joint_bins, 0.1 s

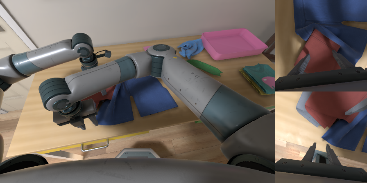R joints 74 -17 -92 108 76 -97 106, 292 214 826, 0 0 -100, 33 -94 0, 44. L joints 66 44 -73 119 74 -98 13, 515 208 812, 0 0 -100, -86 -51 0, 100. Torso joints 646. Base. Head 0 57. Camera 125 3 1358, 54 0 -84, 0 -100 0

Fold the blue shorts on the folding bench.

128 128 128 128 128 128 128 88 129 125 127 127 128 128 117 199 128 128 128 128 128 128
